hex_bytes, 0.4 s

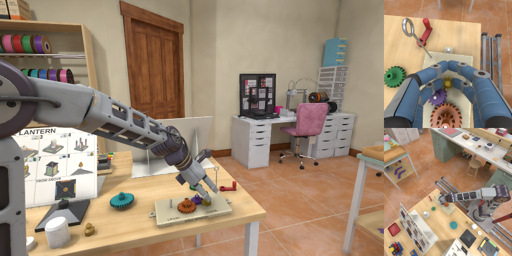R 55 366 589, 54 81 22, 38 0 -92, 0, tips 18 -5 145, 18 6 145, -18 13 146, -18 -15 146. Camera 424, 0 22 97, 100 2 0

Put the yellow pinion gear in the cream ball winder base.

8577FF787800800800D0F8006D384C80096986C80092E8628006F3860
